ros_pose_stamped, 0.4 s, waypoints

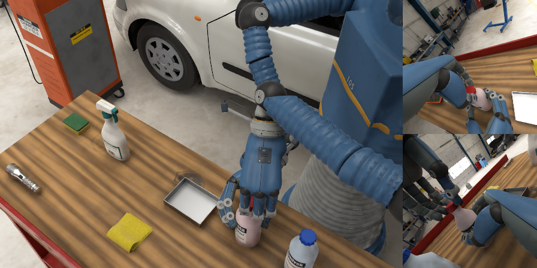R 574 390 103, 14 93 -35, 99 -15 1, 68, tips 27 29 198, 37 121 200, 7 125 200, -22 121 194. L 579 388 216, 2 -1 -100, -25 -97 1, 30, tips 31 -47 198, 38 -103 200, 6 -101 199, -22 -98 194. Camera 770 995 1213, -7 -66 -75, -99 13 -3
right_pose: {position: {x: 0.5743, y: 0.3900, z: 0.1033}, orientation: {x: -0.621, y: -0.538, z: -0.434, w: 0.371}}
right_gripper: {position: 0.0683}
right_thumb: {thumb_x: 0.0269, thumb_y: 0.0290, thumb_z: 0.1979}
right_index: {index_x: 0.0366, index_y: 0.1215, index_z: 0.1997}
right_middle: {middle_x: 0.0068, middle_y: 0.1249, middle_z: 0.1996}
right_ring: {ring_x: -0.0219, ring_y: 0.1205, ring_z: 0.1938}
left_pose: {position: {x: 0.5787, y: 0.3882, z: 0.2164}, orientation: {x: 0.992, y: -0.124, z: 0.009, w: 0.006}}
left_gripper: {position: 0.0298}
left_thumb: {thumb_x: 0.0305, thumb_y: -0.0467, thumb_z: 0.1975}
left_index: {index_x: 0.0377, index_y: -0.1033, index_z: 0.1999}
left_middle: {middle_x: 0.0062, middle_y: -0.1015, middle_z: 0.1989}
left_ring: {ring_x: -0.0218, ring_y: -0.0976, ring_z: 0.1937}

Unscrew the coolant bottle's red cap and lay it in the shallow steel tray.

right_pose: {position: {x: 0.5731, y: 0.3906, z: 0.1026}, orientation: {x: -0.646, y: -0.505, z: -0.450, w: 0.353}}
right_gripper: {position: 0.0538}
right_thumb: {thumb_x: 0.0297, thumb_y: 0.0689, thumb_z: 0.1885}
right_index: {index_x: 0.0360, index_y: 0.0961, index_z: 0.1946}
right_middle: {middle_x: 0.0072, middle_y: 0.1127, middle_z: 0.1972}
right_ring: {ring_x: -0.0217, ring_y: 0.1142, ring_z: 0.1928}
left_pose: {position: {x: 0.5802, y: 0.3899, z: 0.2167}, orientation: {x: 0.954, y: 0.300, z: -0.001, w: -0.001}}
left_gripper: {position: 0.0151}
left_thumb: {thumb_x: 0.0354, thumb_y: -0.0847, thumb_z: 0.1835}
left_index: {index_x: 0.0359, index_y: -0.0781, index_z: 0.1917}
left_middle: {middle_x: 0.0074, middle_y: -0.0911, middle_z: 0.1948}
left_ring: {ring_x: -0.0218, ring_y: -0.0972, ring_z: 0.1937}
